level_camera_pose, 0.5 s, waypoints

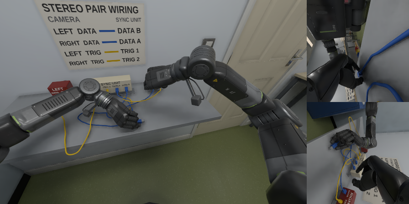R 3 264 400, -17 71 68, -97 0 -25, 10, tips 15 29 124, 15 65 125, 6 44 74, -10 40 66, -22 39 60. L -63 384 311, 71 64 31, -40 0 92, 12, tips 14 -28 125, 15 -67 126, 6 -44 74, -10 -41 66, -21 -39 60. Base. Camera 396, 2 65 76, 100 -2 0
R501566350483571568403500475010t500500500i500500500m500500500r500500500l500500500 L484596328571564531460500592012t500500500i500500500m500500500r500500500l500500500 B500500500

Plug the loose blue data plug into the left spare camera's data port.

L484597328570564531460500592000t501489499i502511500r500500499
